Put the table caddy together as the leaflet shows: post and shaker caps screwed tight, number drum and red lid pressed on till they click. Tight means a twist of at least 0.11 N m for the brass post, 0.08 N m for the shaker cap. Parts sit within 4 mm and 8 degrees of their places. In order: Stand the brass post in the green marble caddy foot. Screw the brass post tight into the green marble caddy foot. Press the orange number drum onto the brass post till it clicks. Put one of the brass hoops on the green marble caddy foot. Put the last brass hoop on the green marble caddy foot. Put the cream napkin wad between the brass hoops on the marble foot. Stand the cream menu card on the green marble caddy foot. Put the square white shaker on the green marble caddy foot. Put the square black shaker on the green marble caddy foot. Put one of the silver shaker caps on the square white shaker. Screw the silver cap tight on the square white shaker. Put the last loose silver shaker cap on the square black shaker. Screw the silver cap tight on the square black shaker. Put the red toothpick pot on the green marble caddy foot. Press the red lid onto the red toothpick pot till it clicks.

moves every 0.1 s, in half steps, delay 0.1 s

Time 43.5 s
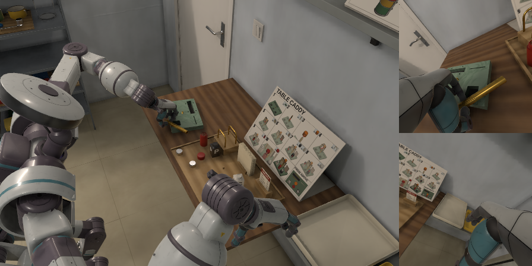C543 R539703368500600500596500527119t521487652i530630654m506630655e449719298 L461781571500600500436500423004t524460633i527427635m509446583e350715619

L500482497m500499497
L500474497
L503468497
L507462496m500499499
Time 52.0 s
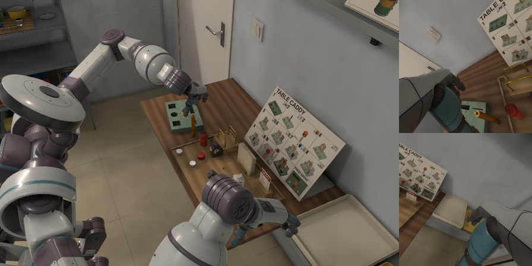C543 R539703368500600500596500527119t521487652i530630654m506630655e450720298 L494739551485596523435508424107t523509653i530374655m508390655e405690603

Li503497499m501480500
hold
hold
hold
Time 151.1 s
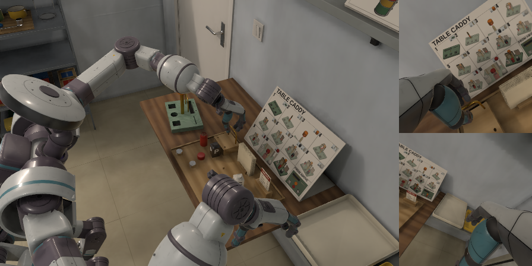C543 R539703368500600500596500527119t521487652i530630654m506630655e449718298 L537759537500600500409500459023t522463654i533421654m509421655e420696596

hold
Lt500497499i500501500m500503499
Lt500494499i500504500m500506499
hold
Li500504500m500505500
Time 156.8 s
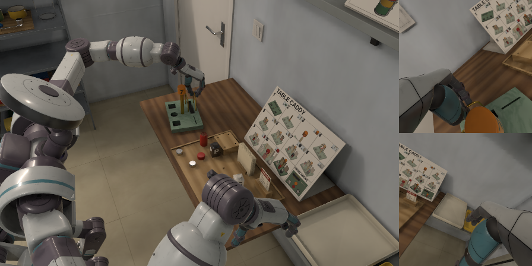C543 R539703368500600500596500527119t521487652i530630654m506630655e449718298 L494759605497600500402498481002t521454653i534432654m509432654e356709618

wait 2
L500500500
hold
Lt500495498i499502499m500503498
L500500500500502500500t500498500i500501500m500501500
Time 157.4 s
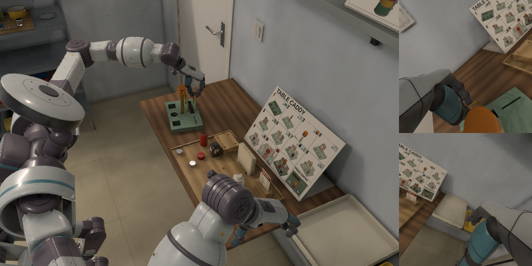C543 R539703368500600500596500527119t521487652i530630654m506630655e449718298 L494760605497600500402498481002t521454653i534432654m509432654e356709618

Lt500501500i500499500m500499500
L499498499
Lt500501500i500499500m500499500
L499498499i500499500m500499500
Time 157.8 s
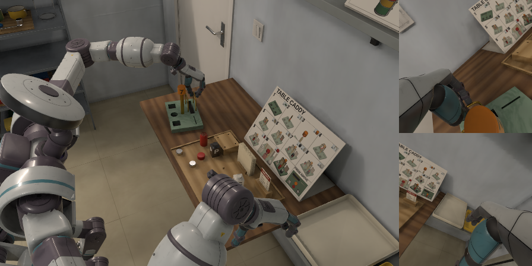C543 R539703368500600500596500527119t521487652i530630654m506630655e449718298 L494759605498600500402498482005t521456653i534430654m509430654e356709618

L499494499t500503500i500497500m500497500
L499480499500498500500t500506500i500493500m500492500
L501464496t501506500i500492500m500492500e506486497
L514452480e517478497
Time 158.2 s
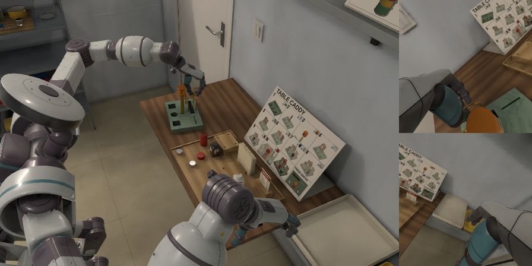C543 R539703368500600500596500527119t521487652i530630654m506630655e448718298 L494755605498600500402498481017t521461653i534424654m509424654e356708618

L525448463500498500500
L538456439500496500500
L544466420500496500500
L547476406500494500500e571472488
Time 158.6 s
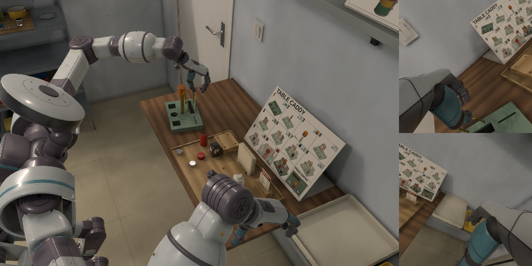C543 R539703368500600500596500527119t521487652i530630654m506630655e449718298 L501746593498600500402498479021t521462653i534421654m509422654e366703617

L547484403500494500500e573470485
L550488403500494500500e576474482
L551490408501494499500e576474479
L550492409501494499500e578474475
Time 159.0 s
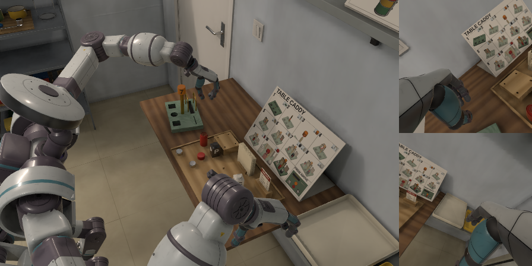C543 R539703368500600500596500527119t521487652i530630654m506630655e449718298 L511743572498600500403498474021t521462653i534421654m509422654e382697613

L548490408499494499500e579474471
L550494409499494499500e583480467
L554494410501494499500e584480462
L553496409501494499500e583478458
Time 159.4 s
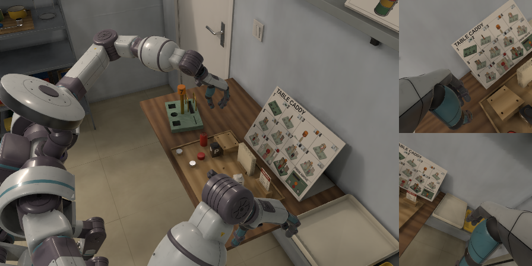C543 R539703368500600500596500527119t521487652i530630654m506630655e449718298 L522741553498600500405499469021t521462653i534421654m509422654e400692606

L550494403499494499500e583476452
L548490405499494499500e581476448
L547492406501494499500e579478445
L548494408501494499500e580486441
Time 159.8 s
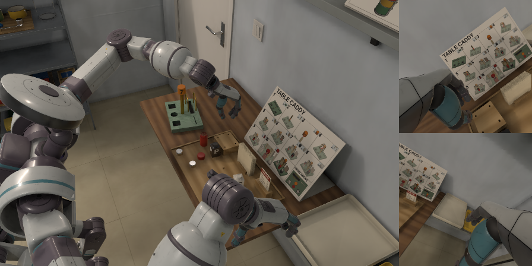C543 R539703368500600500596500527119t521487652i530630654m506630655e449718298 L533740532499600500406499465021t521462653i534421654m509422654e417687595

L550496409500494497500e579488437
L550502406500494497500e576490434
L548508408501494499500e573488428
L546520416501496499500
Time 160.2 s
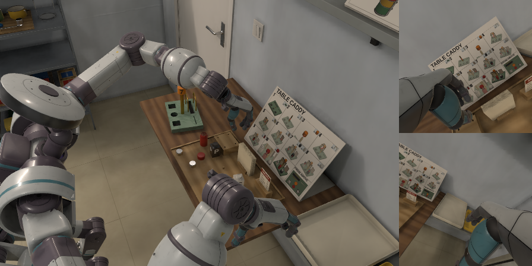C543 R539703368500600500596500527119t521487652i530630654m506630655e449718298 L544740512500600500408500460021t521462653i534421654m509422654e434685580

L542532432501496499500
L528538457
L512540479
L503524494499500499500e506508497
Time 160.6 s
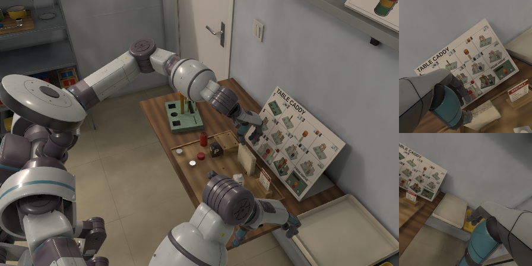C543 R539704368500600500596500527119t521487652i530630654m506630655e449718298 L550748501500600501409500459021t521462653i534421654m509422654e443688572

L500508500
hold
hold
L499508501t500502500i500498500m500498500
